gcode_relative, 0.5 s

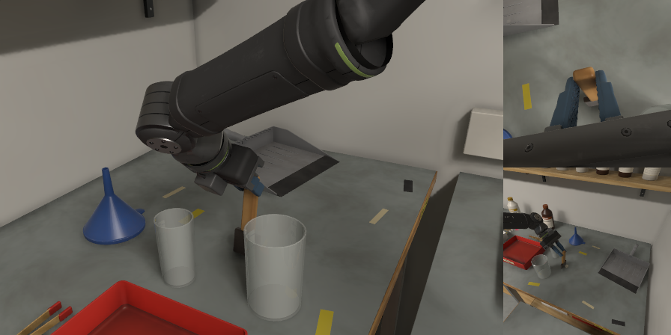R 609 213 131, 45 -55 -71, -78 -63 0, 23. Camera -9 381 457, 88 -24 -42, -28 -96 -1

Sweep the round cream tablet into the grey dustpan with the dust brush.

G91 G1 X24.6 Y-33.0 Z-0.4 A-0.5 B-0.5 C-3.8 S0.2
